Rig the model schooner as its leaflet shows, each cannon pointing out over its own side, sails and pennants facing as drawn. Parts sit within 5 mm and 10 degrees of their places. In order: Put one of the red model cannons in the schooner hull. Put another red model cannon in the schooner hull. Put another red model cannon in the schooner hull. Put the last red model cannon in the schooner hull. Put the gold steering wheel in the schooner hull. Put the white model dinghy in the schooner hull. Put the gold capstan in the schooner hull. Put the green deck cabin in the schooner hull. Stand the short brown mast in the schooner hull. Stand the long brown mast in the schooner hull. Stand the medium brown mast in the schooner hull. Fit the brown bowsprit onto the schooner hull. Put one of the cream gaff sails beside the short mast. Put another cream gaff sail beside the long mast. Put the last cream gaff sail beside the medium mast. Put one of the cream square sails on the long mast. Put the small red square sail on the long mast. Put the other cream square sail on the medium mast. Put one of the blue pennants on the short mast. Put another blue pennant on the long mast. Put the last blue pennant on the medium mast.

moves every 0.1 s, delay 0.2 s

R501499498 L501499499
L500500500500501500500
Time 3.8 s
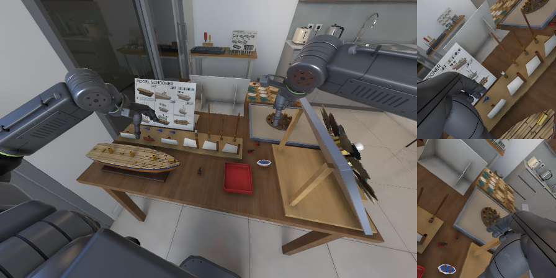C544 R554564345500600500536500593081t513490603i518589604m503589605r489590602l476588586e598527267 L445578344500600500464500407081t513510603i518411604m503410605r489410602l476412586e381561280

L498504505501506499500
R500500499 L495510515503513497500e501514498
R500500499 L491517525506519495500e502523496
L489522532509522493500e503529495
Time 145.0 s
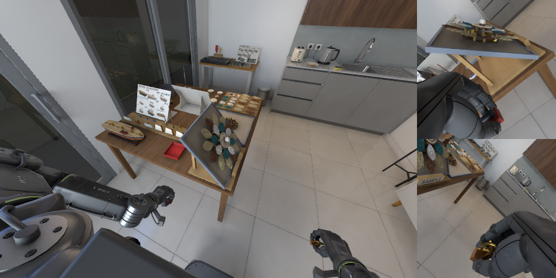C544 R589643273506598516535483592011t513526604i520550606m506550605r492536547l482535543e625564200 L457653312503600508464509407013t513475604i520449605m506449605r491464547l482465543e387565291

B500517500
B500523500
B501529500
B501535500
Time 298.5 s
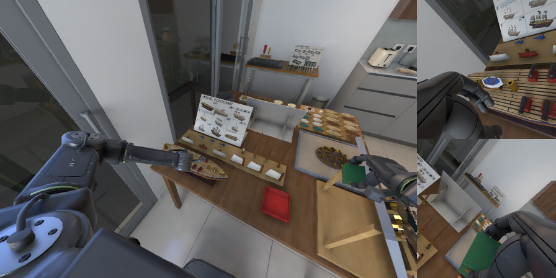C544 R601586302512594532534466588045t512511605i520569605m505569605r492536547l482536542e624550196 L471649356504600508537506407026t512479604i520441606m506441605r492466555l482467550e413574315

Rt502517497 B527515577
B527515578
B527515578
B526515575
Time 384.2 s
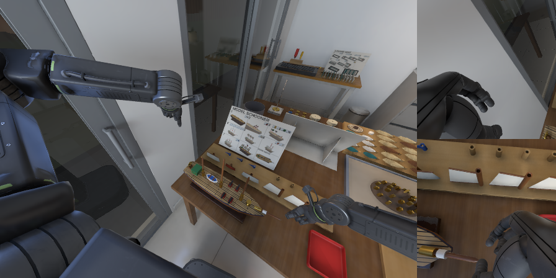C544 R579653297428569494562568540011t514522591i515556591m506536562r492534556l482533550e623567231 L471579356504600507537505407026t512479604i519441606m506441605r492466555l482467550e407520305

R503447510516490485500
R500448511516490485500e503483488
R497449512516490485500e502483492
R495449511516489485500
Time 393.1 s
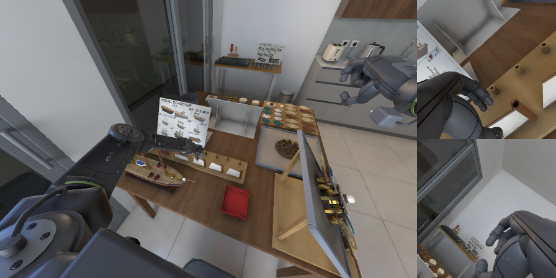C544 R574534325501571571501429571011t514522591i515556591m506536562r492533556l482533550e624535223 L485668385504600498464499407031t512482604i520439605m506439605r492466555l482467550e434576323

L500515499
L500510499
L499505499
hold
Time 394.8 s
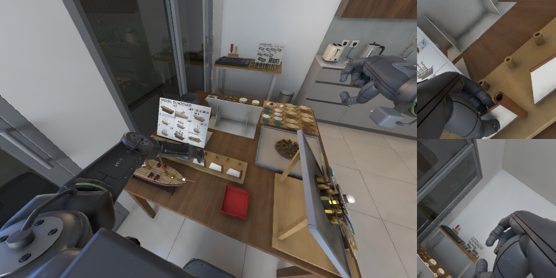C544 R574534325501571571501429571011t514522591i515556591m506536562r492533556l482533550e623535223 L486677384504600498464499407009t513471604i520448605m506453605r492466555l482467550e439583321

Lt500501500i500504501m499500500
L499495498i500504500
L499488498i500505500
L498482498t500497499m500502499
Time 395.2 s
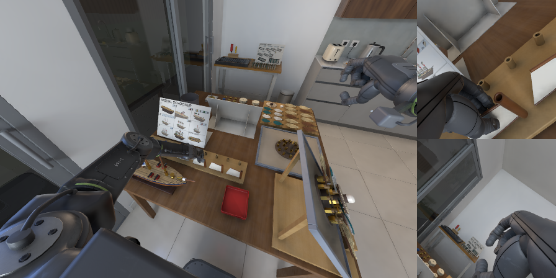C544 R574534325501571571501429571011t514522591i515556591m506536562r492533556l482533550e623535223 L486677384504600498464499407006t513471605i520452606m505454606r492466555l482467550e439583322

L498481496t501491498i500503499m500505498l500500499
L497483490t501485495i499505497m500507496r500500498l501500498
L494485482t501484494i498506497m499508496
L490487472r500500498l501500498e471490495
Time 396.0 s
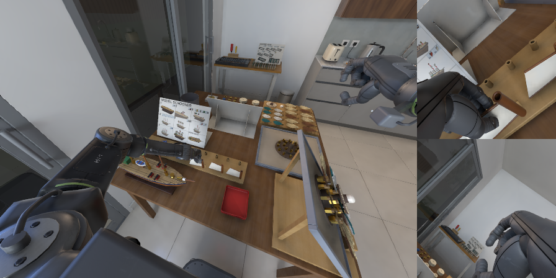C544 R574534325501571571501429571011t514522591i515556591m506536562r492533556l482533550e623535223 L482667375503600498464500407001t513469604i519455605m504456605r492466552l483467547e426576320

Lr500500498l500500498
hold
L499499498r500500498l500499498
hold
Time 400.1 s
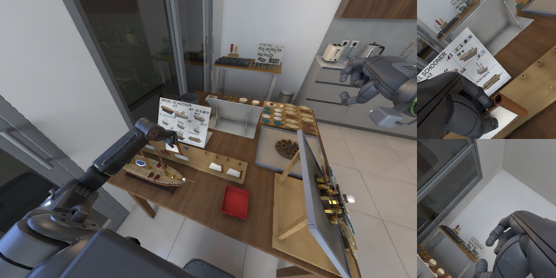C544 R574534326501571571501429571011t514522591i515556591m506536562r492533556l482533550e624535223 L453626371503600499464500407001t512469604i520455605m504456605r492464547l482465543e400597290

L451450503500500501500e474453493
L448454504
L446458504501500501500
L442465504t501485495
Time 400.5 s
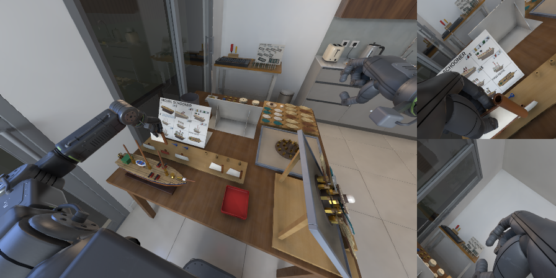C544 R574534326501571571501429571011t514522591i515556591m506536562r492533556l482533550e624535223 L437608373503600499464500407001t511469604i520455605m504456605r492464547l482465543e389578289

L439473504
L436484503500500501500e494491492
L435495503e496495493
L436507504500500502500
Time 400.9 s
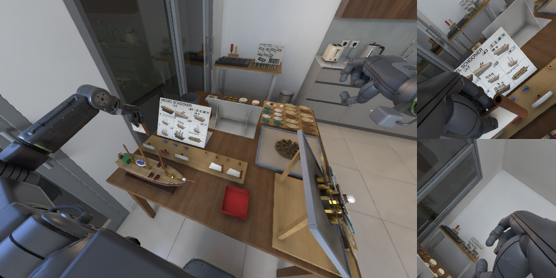C544 R574534326501571571501429571011t514522591i515556591m506536562r492533556l482533550e624535223 L418596375502600499464500407001t511469604i520455605m504455605r492464547l482465543e384569285

L439519504501500502500
L444531504
L451538503
L463537501
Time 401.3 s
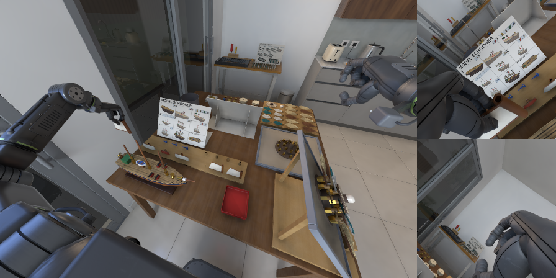C544 R574534326501571571501429571011t514522591i515556591m506536562r492533556l482533550e624535223 L396597377502600500464500407001t511469604i520455605m504455605r492464547l482465543e383569284

L476532500
L488520499
Lt502485494i498506497
L499503498
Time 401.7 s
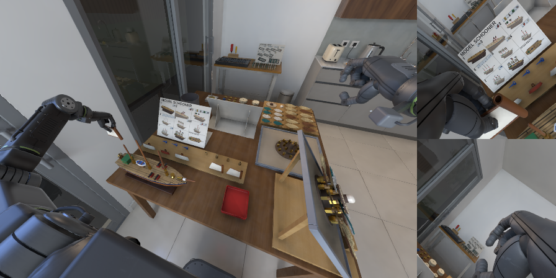C544 R574534326501571571501429571011t514522591i515556591m506536562r492533556l482533550e624535223 L382609378501600500464501407001t511469604i520455605m504455605r492464547l482465543e385573285

hold
L500500498500500501500
hold
L501501498500500502500
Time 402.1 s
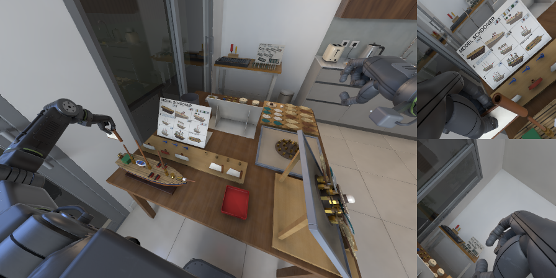C544 R574534326501571571501429571011t514522591i515556591m506536562r492533556l482533550e624535223 L380611378501600500464500407001t512469604i520455605m504455605r492464547l482465543e385574285

L502503498500500504500
L502507498500500505500
L502510498500501505500
L502513498501501504500
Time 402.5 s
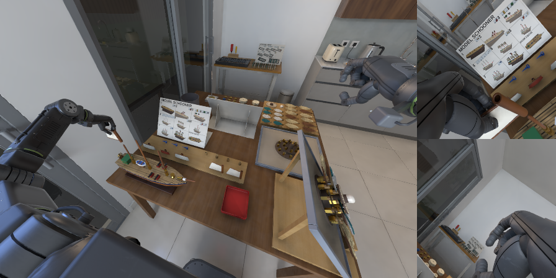C544 R574534326501571571501429571011t514522591i515556591m506536562r492533556l482533550e624535223 L380612378499600500464500407001t512469604i520455605m504455605r492464547l482465543e385574285

L501514498
L500518498
L500525498
L501532498t503486495m500509496
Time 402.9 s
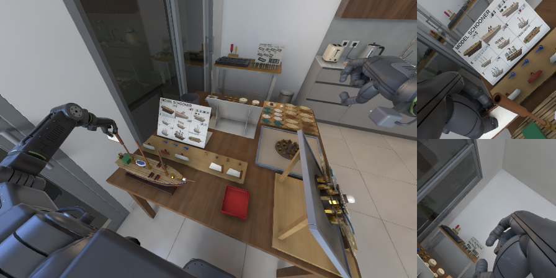C544 R574534326501571571501429571011t514522591i515556591m506536562r492533556l482533550e624535223 L381616378493600501463498407001t512469604i520455605m504455605r492464547l482465543e385575284

L502538498
L502540499
L501540500
L501535500
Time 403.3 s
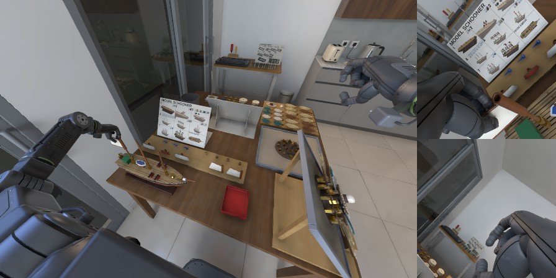C544 R574534326501571571501429571011t514522591i515556591m506536562r492533556l482533550e624535223 L381627378493600501463498407001t512469604i520455605m504456606r492464547l482465543e387580284

L501527500
L501517499
L500508499
hold
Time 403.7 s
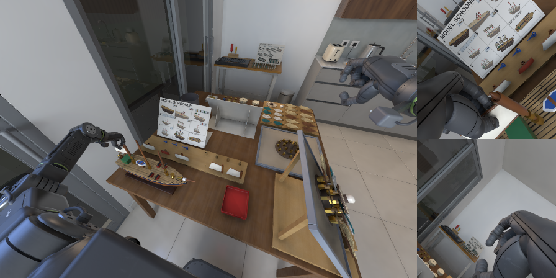C544 R574534326501571571501429571011t514522591i515556591m506536562r492533556l482533550e624535223 L381640378493600501463498407001t513469604i520455605m504456606r492464547l482465543e391586286

hold
Lt501485494m501508495
hold
hold
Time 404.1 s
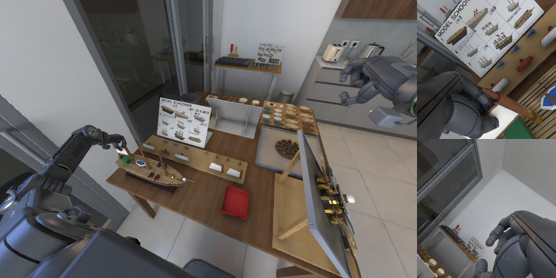C544 R574534326501571571501429571011t514522591i515556591m506536562r492533556l482533550e624535223 L381642378493600501463498407001t513469604i520455605m504456606r492464547l482465543e392588287

L501499498m498507496
L501499498500501500500
L501498499500503500500
L501498500500505500500
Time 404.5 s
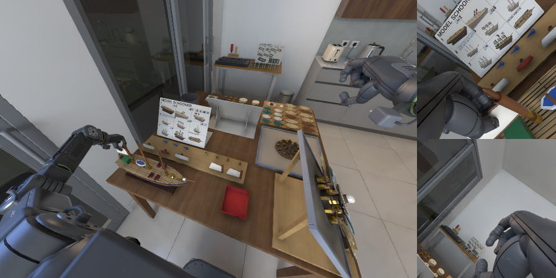C544 R574534326501571571501429571011t514522591i515556591m506536562r492533556l482533550e624535223 L381642378493600501463498407001t513469604i520455605m507456605r492464547l482465543e392588286

L501499500500506500500
L501499500500505500500
L501499499
Lm500508496
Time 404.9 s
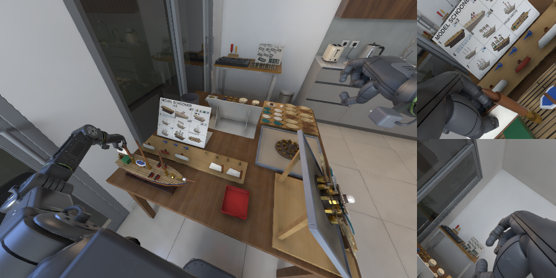C544 R574534326501571571501429571011t514522591i515556591m506536562r492533556l482533550e624535223 L381642379493600501459498409001t513469604i520455605m505456605r492464547l482465543e393588288

L501499498500501500500
hold
hold
hold
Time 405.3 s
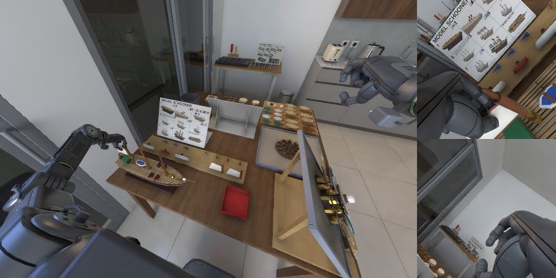C544 R574534326501571571501429571011t514522591i515556591m506536562r492533556l482533550e624535223 L381642379493600501456498410001t513469604i520455605m505456605r492464547l482465543e393588288

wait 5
Lt500493498i499503499m500504498
Lt501500500i500501500m500501500
Lt500501500i500499500m500499500
Lt500501500i500498500m500498500
L500499498t500501500i500497500m500497500
Lt500502500i500497500m500497500
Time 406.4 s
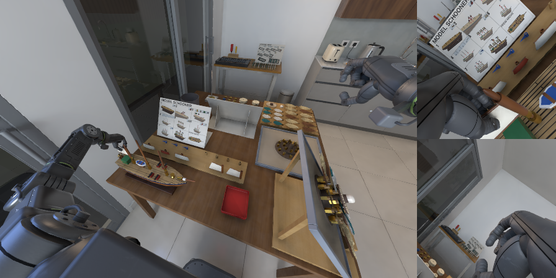C544 R574534326501571571501429571011t514522591i515556591m506536562r492533556l482533550e624535223 L381642379493600501456498410004t513471605i520454605m505455606r492464547l482465543e393588289

Lt500508500i500492500m500490500r500500502l500500502
Lt500511500i500488501m500487500r500501503l500501503
Lt500508500r500502504l500502505
Li500495500r500501505l500501503
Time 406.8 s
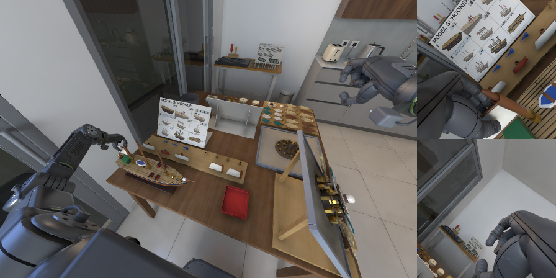C544 R574534326501571571501429571011t514522591i515556591m506536562r492533556l482533550e624535223 L381642379493600501456498410016t513476605i520447605m506447606r492464548l482465544e393588288

Ll500500503
Li500499500r500500503
Lr500500502l501501502
hold
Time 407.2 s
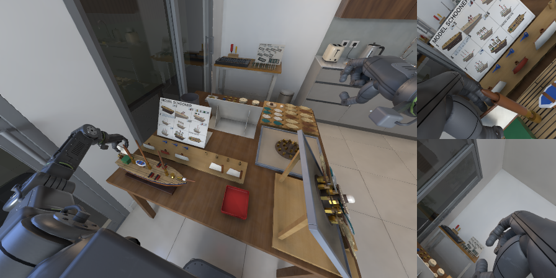C544 R574534326501571571501429571011t514522591i515556591m506536562r492533556l482533550e624535223 L381642379493600501456498410029t513482605i520440605m506440606r492466554l482467548e393588288

Ll500500501
hold
L501493498
L501484498
L502472499e490485495
L504463499
L510457498
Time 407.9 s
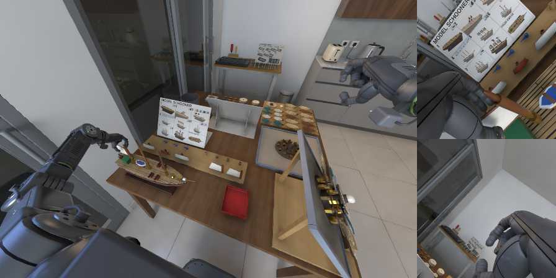C544 R574534326501571571501429571011t514522591i515556591m506536562r492533556l482533550e624535223 L381640378493600501456498410030t513482605i520439606m506440606r492466555l482467550e392587288

L519453498
L531453498500499499500
L543456497
L553461496499499498500
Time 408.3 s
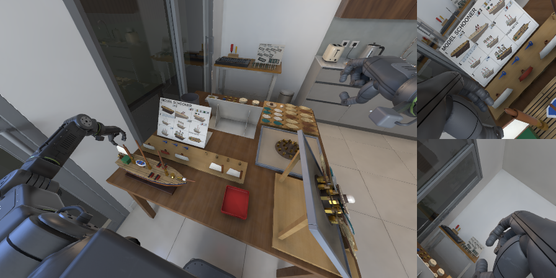C544 R574534326501571571501429571011t514522591i515556591m506536562r492533556l482533550e624535223 L384627379493600501456498410030t513482605i520439606m506440606r492466555l482467550e388580285

L560469495499499498500
L565477495499499497500
L568484497500499497500
L570490497500499497500
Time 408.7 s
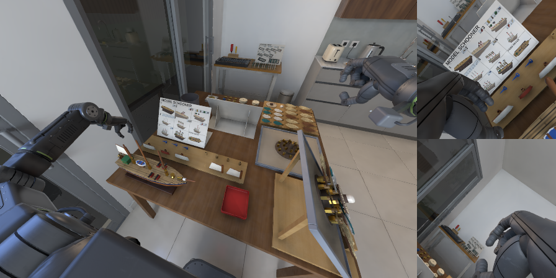C544 R574534326501571571501429571011t514522591i515556591m506536562r492533556l482533550e624535223 L400613378494600500457498410030t513482605i520439606m506440606r492466555l482467550e385574284

L571495498
L572499497500499498500
L572503497500498498500
L571506497500498497500e527524523
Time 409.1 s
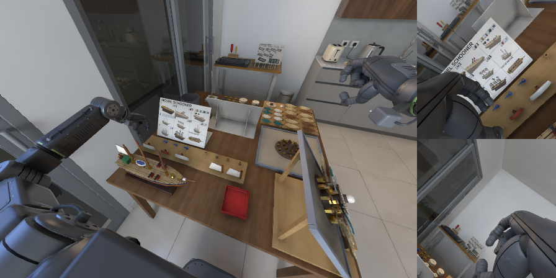C544 R574534326501571571501429571011t514522591i515556591m506536562r492533556l482533550e624535223 L420610377496600500458498409030t513482605i520439606m506440606r492466555l482467550e387575288

L569510497e528521523
L567514497e528516523
L565517498501499498500e531516523
L564520499e536520522
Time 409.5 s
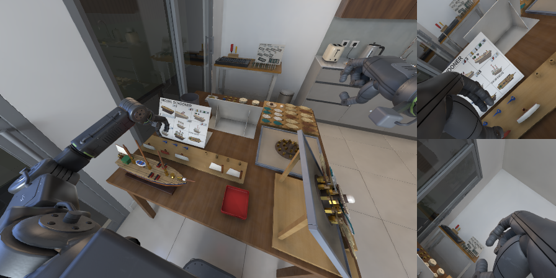C544 R574534326501571571501429571011t514522591i515556591m506536562r492533556l482533550e624535223 L447612377498600499461498408030t513482605i520439606m506440606r492466555l482467550e396583296

L563524499500499498500
L562529499500499498500
L561534499500499498500
L557539498500499498500
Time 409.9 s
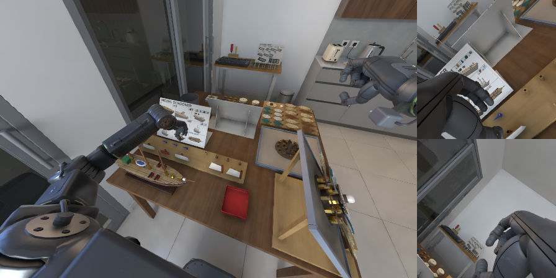C544 R574534326501571571501429571011t514522591i515556591m506536562r492533556l482533550e624535223 L466618377499600499462499408030t513482605i520439606m506440606r492466555l482467550e408590303

L553543496501499498500
L549547495501499498500
L545551496
L540555496500499499500
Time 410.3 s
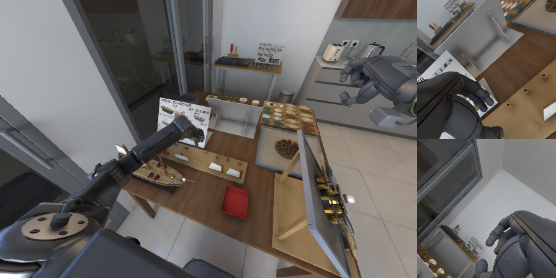C544 R574534325501571571501429571011t514522591i515556591m506536562r492533556l482533550e623535223 L489632376502600498463499407030t513482605i520439606m506440606r492466555l482467550e423599307

L533558497500499499500
L523554497
L513545496
L505531497
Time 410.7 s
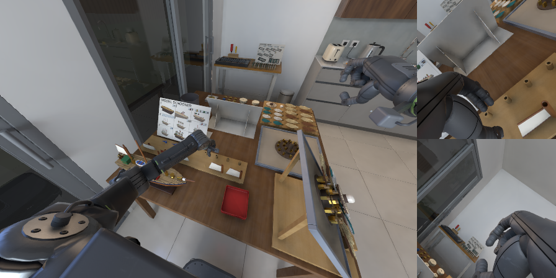C544 R574534325501571571501429571011t514522591i515556591m506536562r492533556l482533550e623535223 L504650376503600498464499407030t513482605i520439606m506440606r492466555l482467550e436606305

L500518498
hold
L498502499
hold
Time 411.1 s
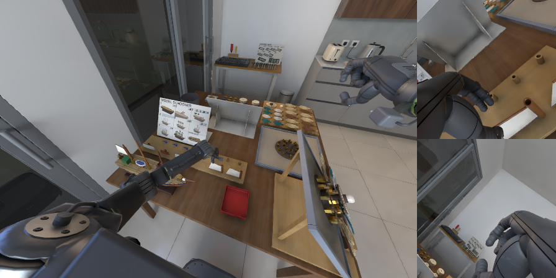C544 R574534325501571571501429571011t514522591i515556591m506536562r492533556l482533550e623535223 L508662375503600498464499407030t513482605i520439606m506440606r492466555l482467550e442610303

hold
hold
hold
L498500500
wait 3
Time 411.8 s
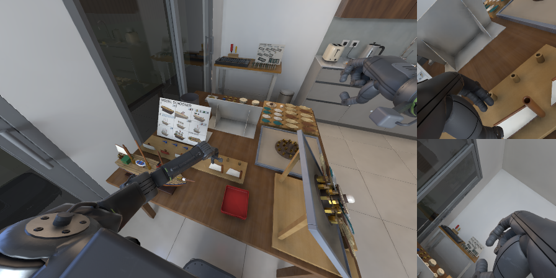C544 R574534325501571571501429571011t514522591i515556591m506536562r492533556l482533550e623535223 L507663375503600498464500407030t513482605i520439606m506440606r492466555l482467550e442610303

L505506498
L512513497
L515519497
L514522497
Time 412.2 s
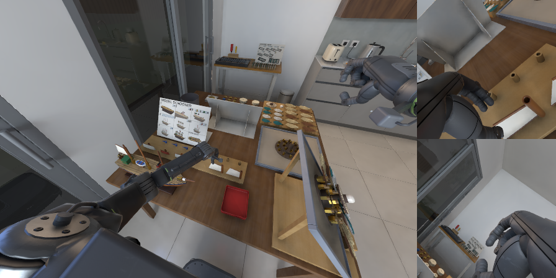C544 R574534325501571571501429571011t514522591i515556591m506536562r492533556l482533550e624535223 L508664375503600498464500407030t513482605i520439606m506440606r492466555l482467550e442610303

L510522498
L505520498
L502518498
L500516499
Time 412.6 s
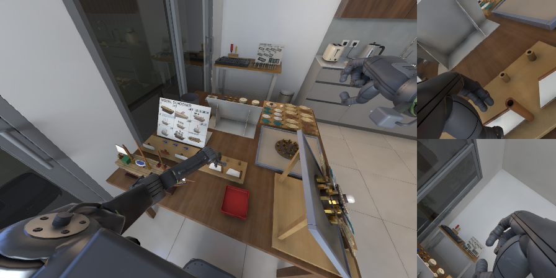C544 R574534325501571571501429571011t514522591i515556591m506536562r492533556l482533550e623535223 L513672374503600498464499407030t513482605i520439606m506440606r492466555l482467550e448611302

L499510499
hold
L499501499
hold
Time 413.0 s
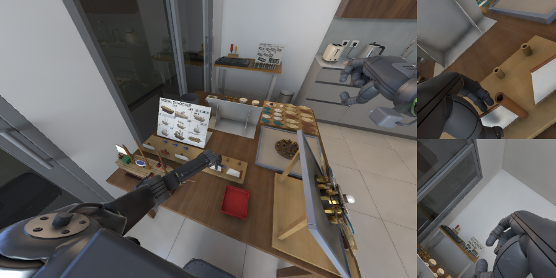C544 R574534325501571571501429571011t514522591i515556591m506536562r492533556l482533550e623535223 L513677374503600498464500407030t513482605i520439606m506440606r492466555l482467550e451612302

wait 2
Lt500494500i500506500m500506500
hold
Lt500495500i500507500m500506500
Lt500495500i500507500m500506500
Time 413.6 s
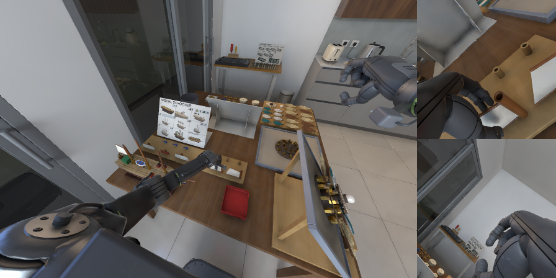C544 R574534325501571571501429571011t514522591i515556591m506536562r492533556l482533550e623535223 L513677374503600498464500407027t513481605i520441606m506441606r492466555l482467550e452612301

Lt500495500i500507500m500506500
Lt500495500i500507500m500506500
Lt500495499i500507499m500506499
Lt500495499i500507499m500506499
